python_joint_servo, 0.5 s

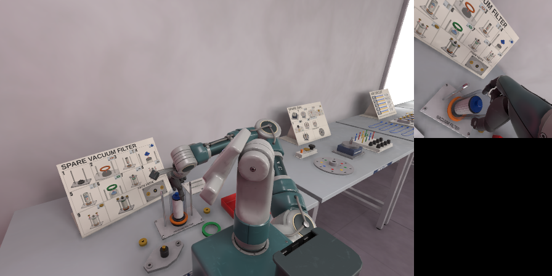R joints 123 27 -99 118 82 -88 87, 464 5 148, -1 -12 -99, 100 1 -1, 41, tips 15 7 124, 15 82 126, 7 45 63, -10 42 56, -22 41 51. Torso joints 565. Base. Camera -204 253 657, 80 -47 -37, -51 -86 -2
arm.servo_j([2.154, 0.472, -1.724, 2.057, 1.439, -1.531, 1.518])
arm.gripper.move(0.041)
arm.move_thumb(0.015, 0.007, 0.124)
arm.move_index(0.015, 0.082, 0.126)
arm.move_middle(0.007, 0.045, 0.063)
arm.move_ring(-0.010, 0.042, 0.056)
arm.move_little(-0.022, 0.041, 0.051)
torso.move(0.565)
base.move(0.000, 0.000, 0.000)

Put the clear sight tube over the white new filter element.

arm.servo_j([2.143, 0.471, -1.730, 2.061, 1.426, -1.527, 1.525])
arm.gripper.move(0.026)
arm.move_thumb(0.015, 0.022, 0.124)
arm.move_index(0.016, 0.067, 0.124)
arm.move_middle(0.007, 0.044, 0.063)
arm.move_ring(-0.011, 0.043, 0.056)
arm.move_little(-0.021, 0.041, 0.052)
